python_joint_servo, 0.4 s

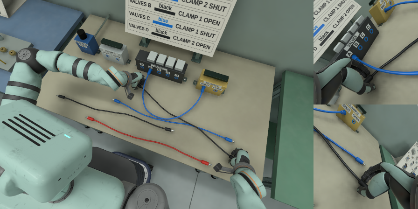R joints 81 143 -90 134 83 -37 58, 359 -500 12, 0 0 -100, 94 -35 0, 20, tips 13 25 104, 20 57 105, 5 58 105. L joints 109 45 -82 108 84 -82 100, 544 -13 12, 0 0 -100, -94 34 0, 25, tips 13 -21 105, 20 -58 105, 5 -58 105. Torso joints 129. Base. Camera 228 -218 687, 35 12 -93, 33 -94 0
right.servo_j([1.422, 2.490, -1.578, 2.344, 1.442, -0.651, 1.018])
right.gripper.move(0.020)
right.move_thumb(0.013, 0.025, 0.104)
right.move_index(0.020, 0.057, 0.105)
right.move_middle(0.005, 0.058, 0.105)
left.servo_j([1.899, 0.778, -1.432, 1.892, 1.461, -1.431, 1.739])
left.gripper.move(0.025)
left.move_thumb(0.013, -0.021, 0.105)
left.move_index(0.020, -0.058, 0.105)
left.move_middle(0.005, -0.058, 0.105)
torso.move(0.129)
base.move(0.000, 0.000, 0.000)

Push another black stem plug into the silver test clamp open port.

right.servo_j([1.422, 2.480, -1.578, 2.344, 1.430, -0.657, 1.035])
right.gripper.move(0.000)
right.move_thumb(0.013, 0.030, 0.104)
right.move_index(0.020, 0.051, 0.106)
right.move_middle(0.005, 0.050, 0.105)
left.servo_j([1.896, 0.769, -1.434, 1.878, 1.456, -1.428, 1.734])
left.gripper.move(0.010)
left.move_thumb(0.013, -0.029, 0.104)
left.move_index(0.020, -0.051, 0.105)
left.move_middle(0.005, -0.050, 0.105)
